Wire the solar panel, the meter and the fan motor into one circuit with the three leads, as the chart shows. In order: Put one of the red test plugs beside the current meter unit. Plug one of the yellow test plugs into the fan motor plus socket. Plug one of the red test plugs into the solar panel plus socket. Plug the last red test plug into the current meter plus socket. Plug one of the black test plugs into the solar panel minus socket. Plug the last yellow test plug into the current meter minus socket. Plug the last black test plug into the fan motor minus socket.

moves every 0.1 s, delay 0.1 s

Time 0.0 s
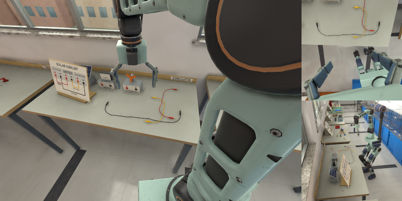C545 R486575352499600501600501508138e525499273

hold
R500497500
R500490500e500491500
R500482500e500482500
R500477500e500478500
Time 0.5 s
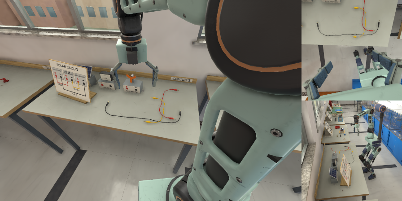C545 R486574352499600501600501508138e526500273

R500475500e500479500
R500477500e500479500
R500482500e500479500
R500490500e500483501
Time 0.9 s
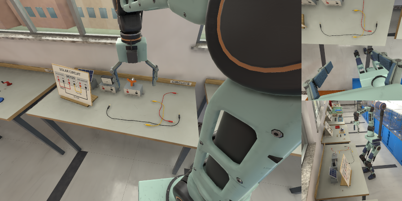C545 R486573352499600501600501508138e526500273

hold
hold
hold
hold
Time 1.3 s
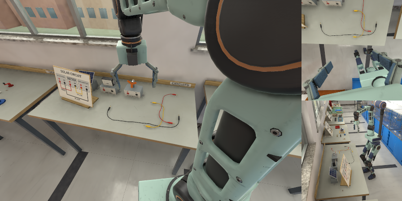C545 R486575352499600501600501508138e525499273

hold
B501501499
B503504497
B506509495
B509513492
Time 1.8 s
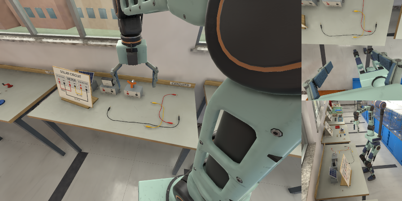C545 R486575352499600501600501508138e526499273

B512518489
B515522486
B518525484
B520528482
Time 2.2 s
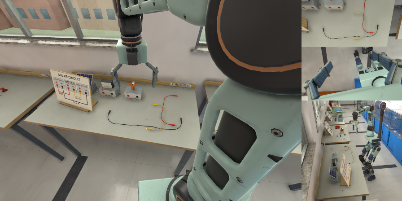C545 R486575352499600501600501508138e527499272

B522531480
B523533479
B525535477
B526537476
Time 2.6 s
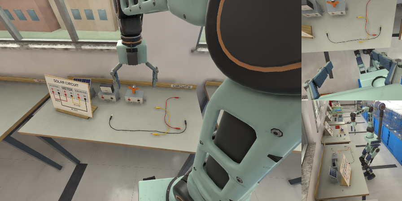C545 R486575352499600501600501508138e527499272

B526537476
B526537477
B526536477
B526535477
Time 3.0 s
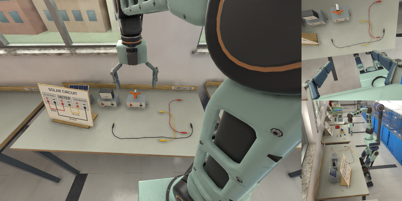C545 R486575352499600501600501508138e528499272

B524534478
B522532480
B521530481
B519527483
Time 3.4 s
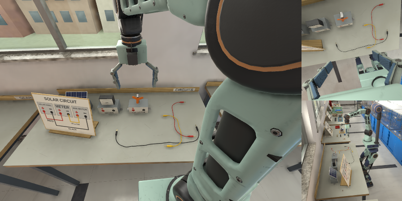C545 R486575352499600501600501508138e527499272

B517523485
B514519487
B511516490
B507512493
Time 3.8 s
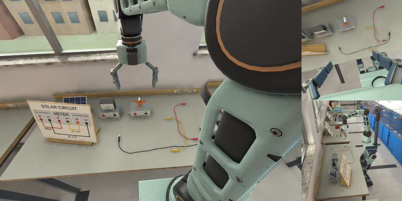C545 R486575352499600501600501508138e526499272

B504506496
hold
hold
hold
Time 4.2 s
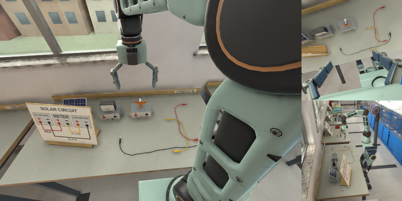C545 R486575352499600501600501508138e525499273

hold
hold
R507507505500496501460
R515515512500492502460
R523522519500488502460
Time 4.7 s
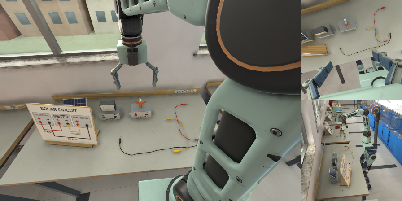C545 R487576353498600501599502511136e526499273

R528526524500485502460
R530529526500484503460
R532530528501483504460
R531530527501483503460
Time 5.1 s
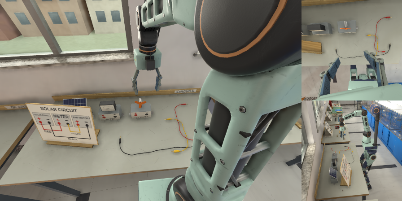C545 R498587362494600499595506531084e525500280

R532530526502483503468
R531530525502483503500
R532530524502483503500
R531530525502483503500
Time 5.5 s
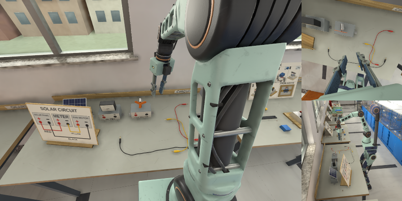C545 R512600374489599498583510555038e524503291

R531531526503483503500
R533532526503483503500
R534532526503483503500
R534531526503483504500
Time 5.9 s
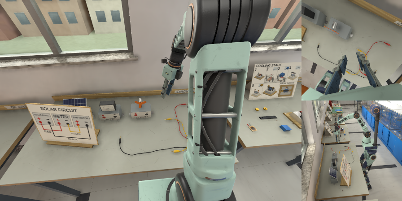C545 R525614385485599497566512574038e528510306

R533530526503483504500
R533530526504483503500
R532530526504483503500
R533530526504483503500
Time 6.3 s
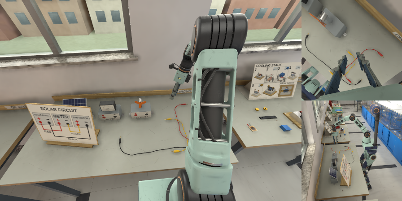C545 R540627396480598496544512589038e537521321

R533529526504484503500
R532528525505484504500
R533529525505483504500
R534530526505483503500
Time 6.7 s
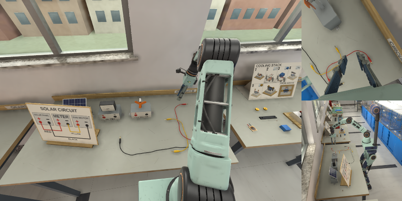C545 R554640407475597495520510598038e549536333

R531529525505485503500
R525525521505487503500
R520520517504489502500
R512512511503494501500
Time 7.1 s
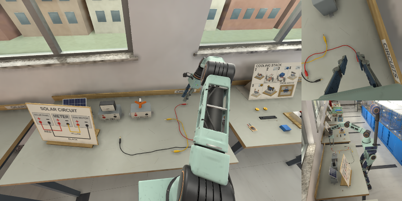C545 R567652418471596495496504600038e560558341

R505505505
R501501502501500500500
hold
hold
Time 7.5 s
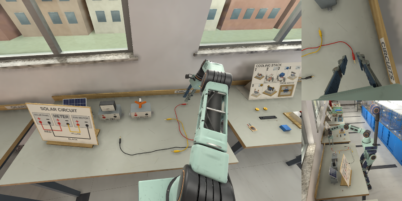C545 R570655421470595495490502599038e563565343

hold
R499513501500501500494
R498527502500502500500
R497535501500503500500
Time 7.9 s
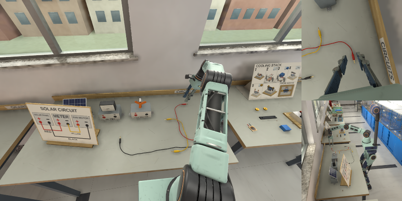C545 R570657421470595496491501600037e563566343

R497534500
R498526500500502500500
R500515501
R501507501
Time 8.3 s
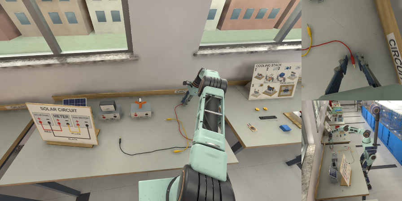C545 R569671421470595496494502600032e563574345

hold
R501505500500500500490
R501505500500500500490
R501505500500500500490
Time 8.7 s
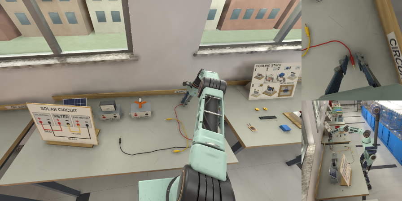C545 R569671422470595497494501600030e563575345

R500505500500500499477
hold
R500504500500500500500
hold
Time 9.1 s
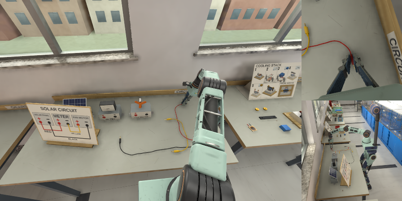C545 R569672422470595497494501600011e563575345

hold
hold
hold
hold
R499492499
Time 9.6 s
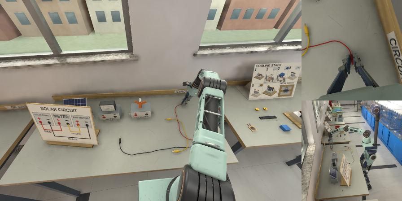C545 R569672422470595497494501600011e563575345

R498479499500499500500
R492466498500495500500e490475498
R484463495500490499500e486472498
R476471493500486499500e485474497
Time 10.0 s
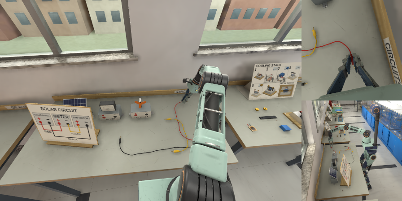C545 R567662421470595496489501599011e561568344

R472481490499484499500
R471487489499483500500
R470488489499482500500
R471488488500482500500
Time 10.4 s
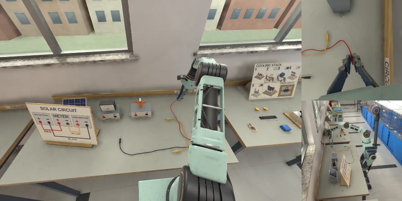C545 R555653416473596489466501594011e555557343

R472489488500483500500
R475490487500483500500
R477490485499483500500
R479489483499483500500
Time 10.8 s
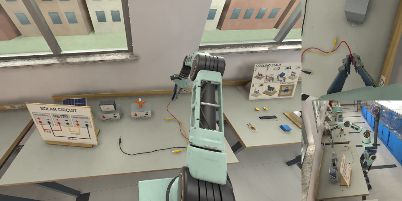C545 R543649410478596483442501582011e549550341

R479488482500483500500
R480489481500483500500
R482489479500483500500
R483488477500483500500
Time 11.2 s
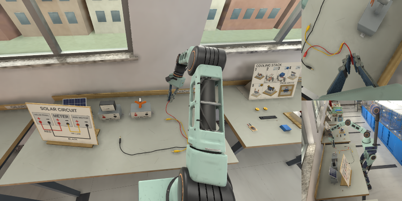C545 R534644402483596478423501564011e544542337

R485488475500483500500
R485489475499483500500
R484488475499483500500
R485488476499483499500
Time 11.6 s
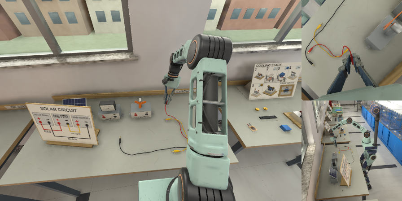C545 R527639391489596475409501542011e540532331

R485489475499483500500e488483487
R486489475498483500500
R487489476498483500500
R488490478498485500500
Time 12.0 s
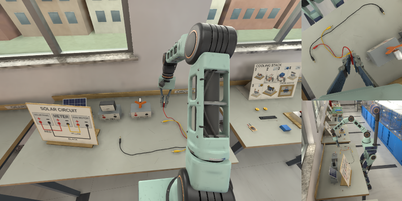C545 R521634380497596472402502518011e536524325

R490492480498487501500
R494495488498492501500
R499498496
hold
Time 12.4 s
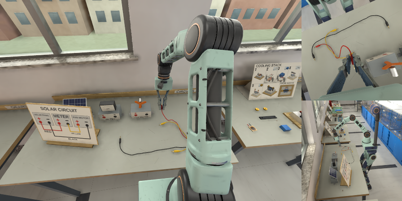C545 R518631373501595470400501502011e534520321

hold
hold
hold
hold
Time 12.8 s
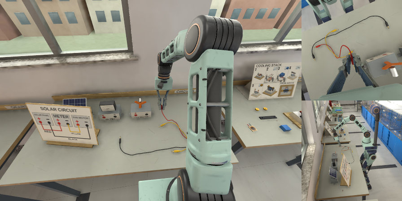C545 R518631373500595470400501502011e534520321

hold
hold
hold
hold
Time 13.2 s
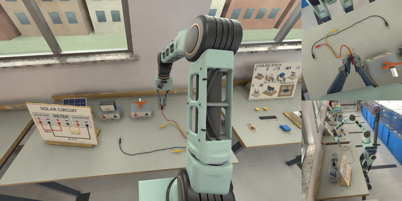C545 R518631373500595470400501502011e534520321

hold
B500502500
B500506500
B500510500
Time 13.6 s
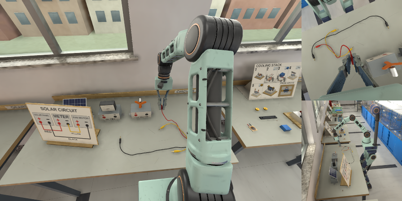C545 R518631373500595470400501502011e534520321

B500515500
B500520500
B501524500
B501527500
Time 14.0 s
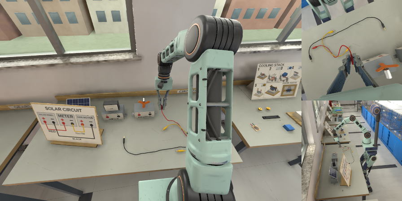C545 R518631373500595470400501502011e535520321

B501529500
B500532501
B500535501
B501537500
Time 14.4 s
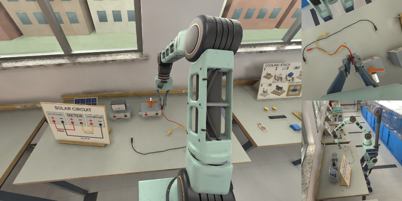C545 R518631373500595470400501502011e536520321

B501537500
B501537500
B501537500
B501537500
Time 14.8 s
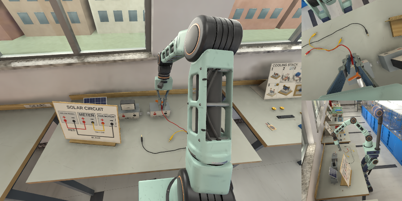C545 R518631373500595470400501502011e536520321

B500536500
B500534500
B500531501
B501528501
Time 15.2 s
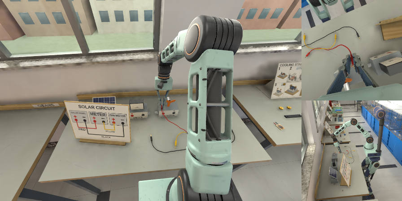C545 R518631373501595470400501502011e536520321

B501524500
B501521500
B500517500
B500513500
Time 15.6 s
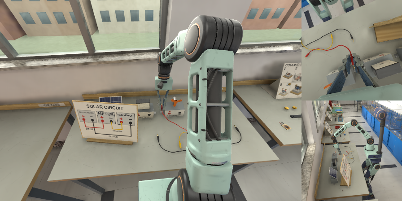C545 R518631373501595470400501502011e535520321

B500508500
B500504500
hold
hold
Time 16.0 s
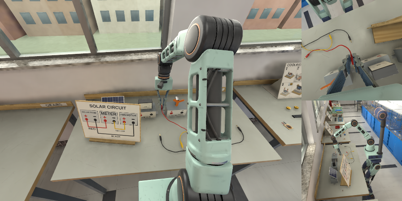C545 R518631373501595470400501502011e534520321

hold
hold
hold
hold
R495511497500503500500
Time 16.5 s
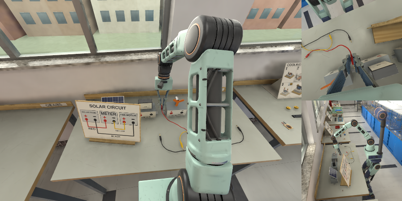C545 R518631373500595470400501502011e534520321

R489525495500507500500
R484538494500510500500
R482547494501511500500
R484552493501510500500
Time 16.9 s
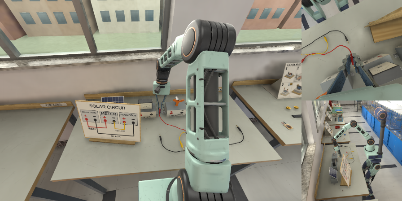C545 R514641371498595469401501511011e533523324

R487552493500509500500
R491545494500507500500
R494537496501505500500
R497527498
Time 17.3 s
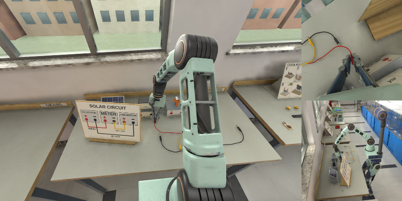C545 R508663368494595469403502524011e531533332

R499519500e496510507
R500510500
hold
hold
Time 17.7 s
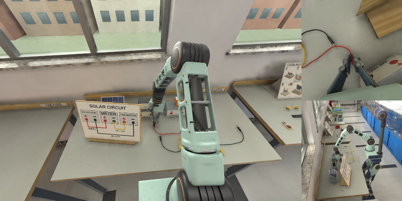C545 R507672368493595470404501526011e530538336

hold
R500500500500500500527
hold
hold
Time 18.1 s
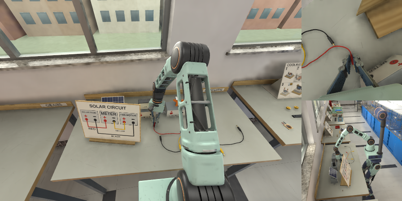C545 R507672368493595470404501526013e530538336

hold
R499500500
hold
R500499500
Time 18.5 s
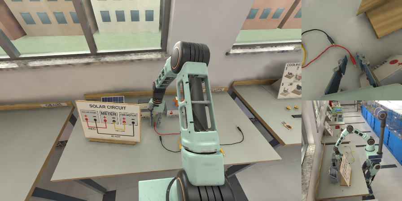C545 R507671368493595471404501526038e530538336

R500489500
R501477500501499500500
R505468496502497500500
R510467489502496500500
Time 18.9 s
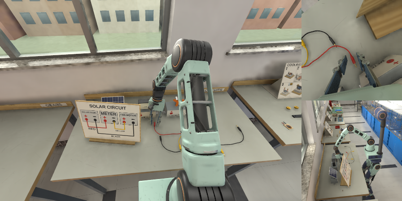C545 R507667368494596471403501526038e530534333

R520478478502495500500
R530489469503493500500
R536496465504492500500e527479475
R536498465504492500500e535483476
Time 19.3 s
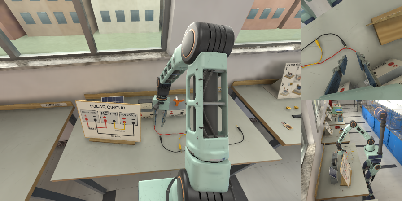C545 R515657359496597475402500518038e535522323

R536499465504492499500e535485476
R536499466504492499500e533487475
R535499466503492499500e530489473
R534499466503492499500e527490472
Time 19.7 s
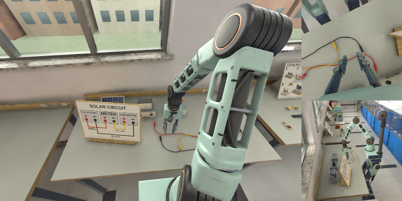C545 R531656344499598482400500506038e550515312

R529499471503493499500e524492474
R523499478502494499500e519495479
R514500487e513498487
R506500494500499500500e508500494
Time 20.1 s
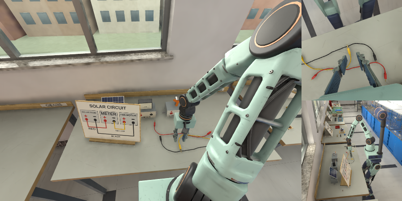C545 R544656331502599487400501495038e560511300

R502500498
hold
R500500500
hold
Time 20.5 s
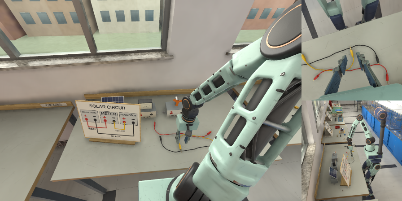C545 R546656330502599487400501494038e562511299

R500502500500500500494
R500513500
R500526500
R499533500
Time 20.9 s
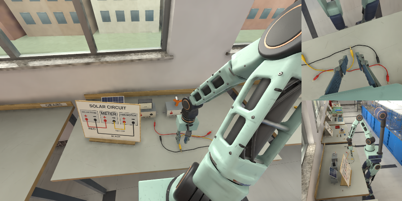C545 R546658330502599487400501494032e563513301

R498531500
R499523499
R500515499
R500507499
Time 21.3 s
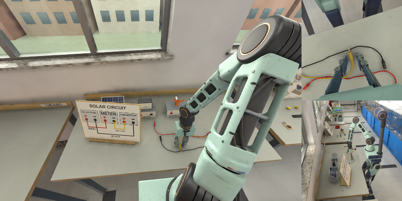C545 R545671329502599487400501494032e563521313

hold
R500503500499500500490
R500503500499500500490
R500503500500500500490
